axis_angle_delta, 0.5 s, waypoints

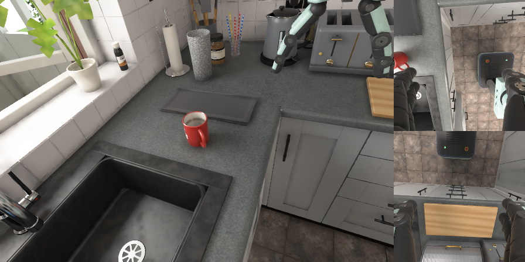R 528 65 1260, 0 0 -100, 0 100 0, 152, tips 0 -92 177, 15 90 178, -15 90 178. L 395 519 1219, 0 0 -100, 0 -100 0, 152, tips 0 92 177, 15 -91 178, -15 -91 178. Camera -76 560 1449, 64 38 -67, 40 -91 -13

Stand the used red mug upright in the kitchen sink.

left position: -0.1 3.3 -1.8; rotation: 0.03 0.00 1.00 1.5; gripper: 14.0; thumb: 0.0 -1.1 0.0; index: 0.0 1.1 0.0; middle: 0.0 1.1 0.0
